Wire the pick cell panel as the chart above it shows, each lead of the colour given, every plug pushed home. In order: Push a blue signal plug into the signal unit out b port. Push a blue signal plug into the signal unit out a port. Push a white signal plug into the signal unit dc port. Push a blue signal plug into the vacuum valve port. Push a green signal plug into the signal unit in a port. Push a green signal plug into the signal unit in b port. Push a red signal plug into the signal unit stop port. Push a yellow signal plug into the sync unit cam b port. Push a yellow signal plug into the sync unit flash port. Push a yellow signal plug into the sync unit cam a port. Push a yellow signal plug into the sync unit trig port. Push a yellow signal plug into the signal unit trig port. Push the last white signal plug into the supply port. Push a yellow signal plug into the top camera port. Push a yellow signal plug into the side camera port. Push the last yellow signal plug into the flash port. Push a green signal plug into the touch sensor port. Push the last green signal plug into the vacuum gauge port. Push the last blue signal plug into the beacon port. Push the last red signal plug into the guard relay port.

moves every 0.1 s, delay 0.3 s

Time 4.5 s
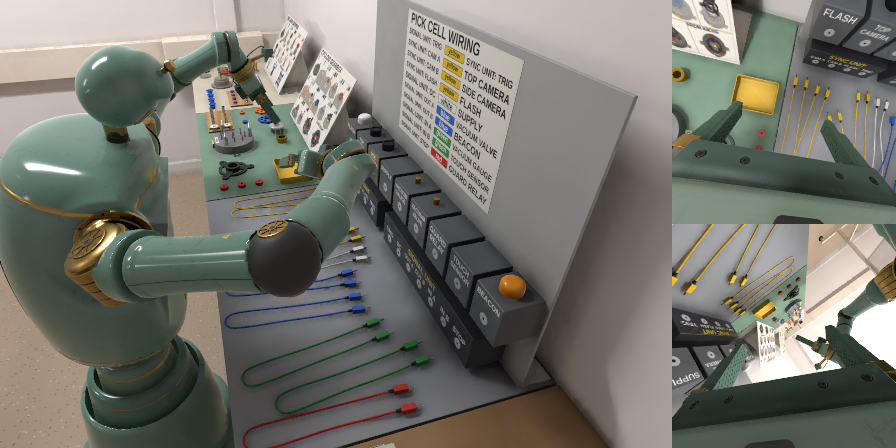C535 R481620474468544584414449493110e482591358 L452625560549587510526496404110e368611576

R535494515504538555500
R538499508504537555500
R538507501505537554500
R536515494505537554500e502512498
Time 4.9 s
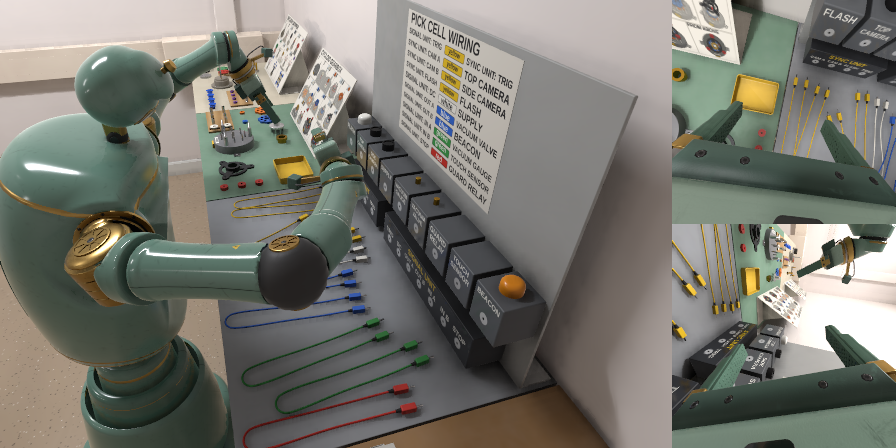C535 R495615483493523597482404522110e484597359 L452625560549587510526497404110e368611576

R532523487504536552500e502511500
R526530482504536549500e502510500
R520537477503535546500e502510501
R513539473502535543500
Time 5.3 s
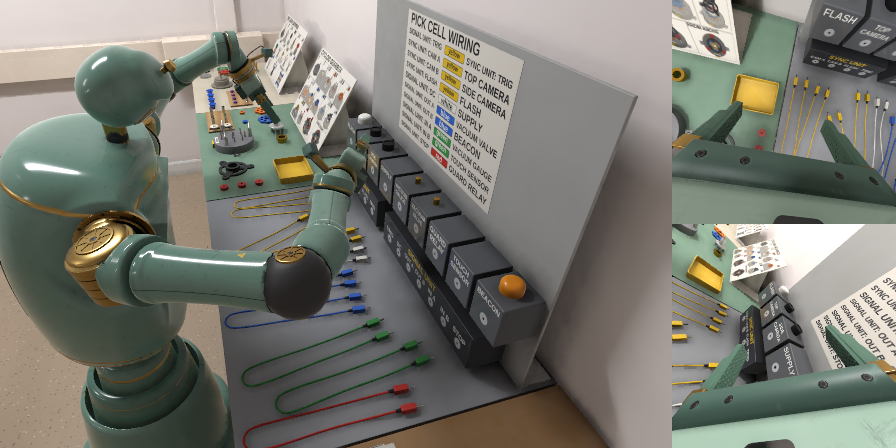C535 R509620483523524595555417507110e485600359 L452625560549587510526496404110e367611576

R506540470500534540500
R500539468499533535500
R495537466498531531500e500505501
R492534466496530526500e501507501
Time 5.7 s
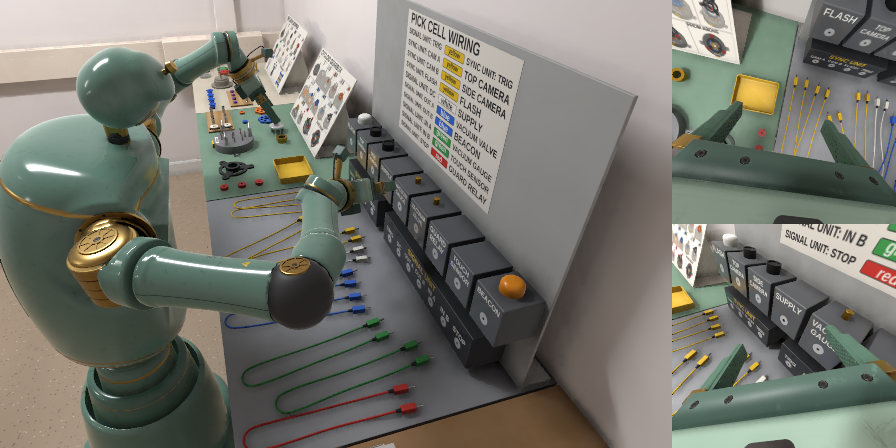C535 R518638470547547575588475461110e486605359 L452625560549587510526497404110e368611576

R490528467495528522500e501505502
R488524468495525518500e501504502
R488518470495522515500e500502501
R489514472494520512500e501502502
